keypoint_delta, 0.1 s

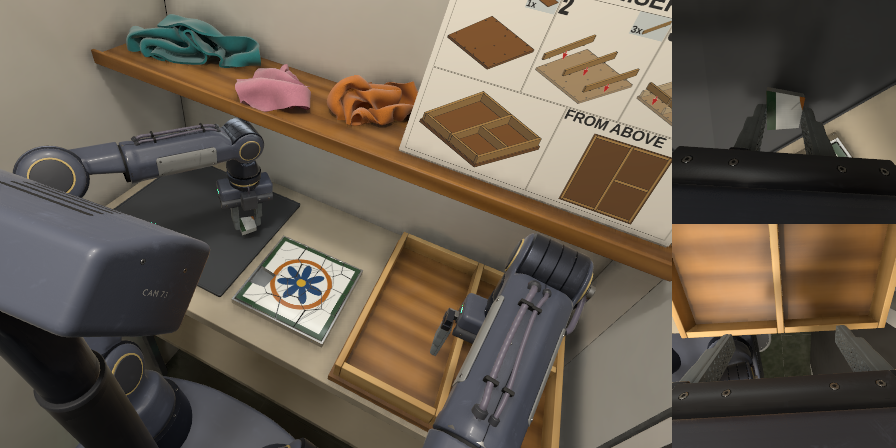R 274 544 278, 0 100 0, 91 0 -41, 110. L -131 672 664, 0 100 1, 92 0 39, 37. Base. Camera 717, 8 70 71, 99 -12 0

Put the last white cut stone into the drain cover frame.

R500500500500500500500500500 L509500475499499491502499510
